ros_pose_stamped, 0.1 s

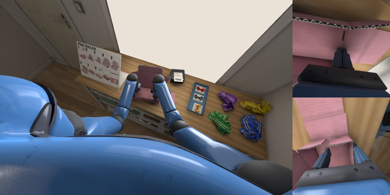R 512 38 52, 0 -1 -100, -100 -7 0, 69. L 553 219 17, 19 1 -98, -3 100 0, 7. Camera 91 15 824, 45 11 -88, 24 -97 0
right_pose: {position: {x: 0.5120, y: 0.0381, z: 0.0524}, orientation: {x: 0.731, y: -0.683, z: 0.003, w: 0.001}}
right_gripper: {position: 0.0693}
left_pose: {position: {x: 0.5530, y: 0.2193, z: 0.0173}, orientation: {x: -0.015, y: 0.995, z: 0.003, w: 0.095}}
left_gripper: {position: 0.0067}

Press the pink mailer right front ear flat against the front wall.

right_pose: {position: {x: 0.5142, y: 0.0388, z: 0.0523}, orientation: {x: 0.731, y: -0.682, z: 0.003, w: 0.001}}
right_gripper: {position: 0.0692}
left_pose: {position: {x: 0.5523, y: 0.2191, z: 0.0110}, orientation: {x: -0.015, y: 0.995, z: 0.002, w: 0.094}}
left_gripper: {position: 0.0066}
